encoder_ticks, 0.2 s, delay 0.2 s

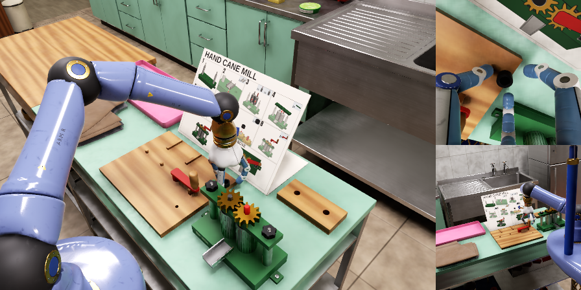R joints -49 63 -60 93 61 62 60, 560 93 17, 0 0 -100, 0 -100 0, 49, tips 0 -33 147, 28 16 147, -29 17 147. Torso joints 586. Base. Camera 116 -414 720, 49 59 -64, 74 -67 -5
1495,2768,1365,3106,2744,2752,2735,49,0,-33,147,28,16,147,-29,17,147,586,0,0,2048

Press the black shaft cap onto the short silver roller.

1513,2762,1368,3117,2743,2745,2710,50,0,-33,147,28,16,146,-29,17,147,586,0,0,2048
